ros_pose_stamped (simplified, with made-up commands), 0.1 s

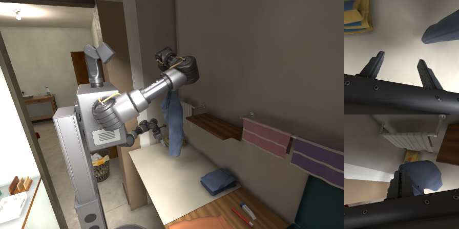R 524 111 679, 42 61 -67, 51 -77 -38, 3. L 503 290 151, 36 -9 -93, -24 -97 0, 71. Base. Camera 22 -957 874, 40 86 -33, 90 -44 -5
right_pose: {position: {x: 0.5237, y: 0.1114, z: 0.6792}, orientation: {x: -0.892, y: -0.195, z: -0.297, w: 0.278}}
right_gripper: {position: 0.0032}
left_pose: {position: {x: 0.5031, y: 0.2896, z: 0.1514}, orientation: {x: 0.975, y: -0.118, z: 0.188, w: 0.023}}
left_gripper: {position: 0.0705}
base: {forward: 0.0000, left: 0.0000, turn_left: 0.000}

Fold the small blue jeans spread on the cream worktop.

right_pose: {position: {x: 0.5234, y: 0.1112, z: 0.6798}, orientation: {x: -0.892, y: -0.195, z: -0.298, w: 0.279}}
right_gripper: {position: 0.0046}
left_pose: {position: {x: 0.5029, y: 0.2894, z: 0.1516}, orientation: {x: 0.975, y: -0.118, z: 0.188, w: 0.023}}
base: {forward: -0.0002, left: 0.0000, turn_left: 0.000}
